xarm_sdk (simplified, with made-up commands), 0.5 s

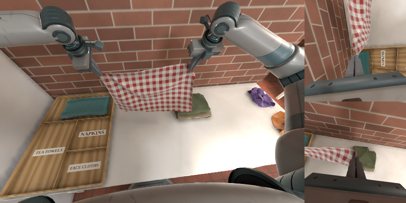R 623 -279 1236, 42 0 -91, 1 -100 0, 3. L 623 208 1234, 42 0 -91, -91 -1 -42, 2. Base. Head -7 51. Camera 132 -9 1576, 63 -7 -78, -11 -99 0
right.set_servo_cartesian([622.9, -278.6, 1236.3, 179.7, -24.9, 0.4])
right.set_gripper_position(18)
left.set_servo_cartesian([623.4, 208.5, 1234.3, -155.5, -0.4, -89.3])
left.set_gripper_position(13)
base.move(0.0, 0.0, 0.0)
head.move(-6.5, 50.6)

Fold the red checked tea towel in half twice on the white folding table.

right.set_servo_cartesian([622.0, -279.5, 1236.3, 179.8, -24.9, 0.0])
right.set_gripper_position(14)
left.set_servo_cartesian([625.5, 209.6, 1235.1, -154.9, 0.2, -90.1])
left.set_gripper_position(6)
